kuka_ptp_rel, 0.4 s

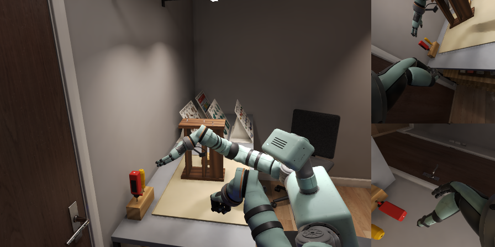R joints 105 51 -41 93 81 -84 -8, 684 -82 320, 82 -23 -52, 27 96 0, 69, tips 13 -1 105, 18 80 106, 4 80 105. L joints 94 100 -25 125 145 -95 51, 415 219 286, 4 -3 -100, -77 64 -6, 0, tips 29 -54 86, 17 -35 53, 5 -33 53. Torso joints 111. Base. Camera 350 923 821, 21 -93 -31, -98 -21 -4

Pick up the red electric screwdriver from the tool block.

R: PTP_REL {A1 -5.51, A2 -3.33, A3 -0.13, A4 -9.37, A5 -6.27, A6 10.95, A7 -11.55}
R: GRIP(68.6)
L: PTP_REL {A1 -0.03, A2 0.12, A3 0.05, A4 0.04, A5 0.07, A6 0.07, A7 -0.07}
